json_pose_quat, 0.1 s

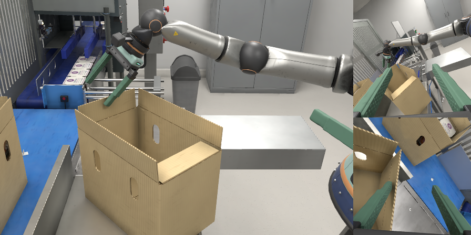R 739 -281 292, 63 9 -77, 61 -67 42, 80. L 320 175 440, 19 -98 -9, -91 -14 -39, 80. Camera 580 612 685, -5 -88 -47, -100 4 3
{"right": {"position": [0.739, -0.281, 0.292], "rotation": [0.095, 0.855, 0.393, 0.324], "gripper": 0.080}, "left": {"position": [0.320, 0.175, 0.440], "rotation": [0.317, 0.465, -0.574, 0.595], "gripper": 0.080}}

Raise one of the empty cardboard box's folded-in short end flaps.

{"right": {"rotation": [0.094, 0.854, 0.395, 0.325]}}
